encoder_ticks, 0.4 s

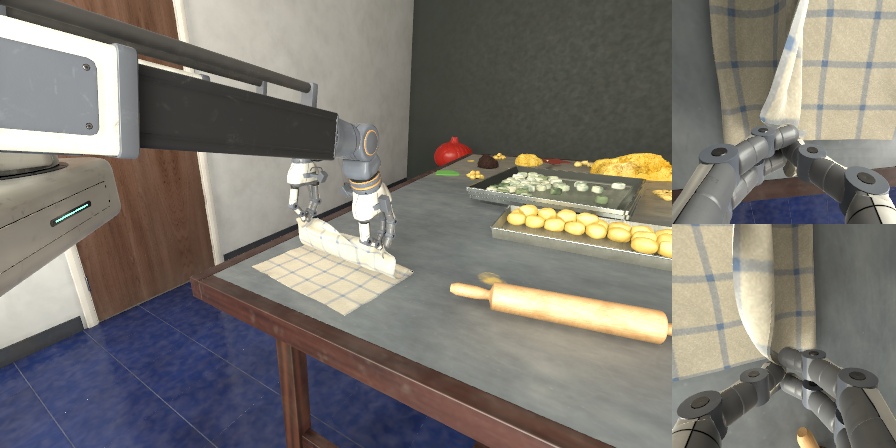R joints -44 79 266 0 -56 9, 606 365 107, 28 27 -92, 76 51 39, 0, tips 0 -8 145, 12 4 146, -12 4 147. L joints 45 80 166 0 -79 -11, 457 581 108, 0 0 -100, -82 -57 0, 0, tips 0 7 145, 12 3 145, -12 -5 147. Torso joints 710. Camera 408 -323 404, 13 93 -34, 99 -15 -3
1549,2950,266,2049,1411,2152,0,0,-8,145,12,4,146,-12,4,147,2563,2953,166,2049,1145,1927,0,0,7,145,12,3,145,-12,-5,147,710

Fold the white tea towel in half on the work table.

1543,2947,267,2050,1292,2158,0,0,1,141,12,-2,144,-12,-3,144,2573,2924,128,2048,1174,1918,0,0,0,142,12,7,143,-12,3,143,710
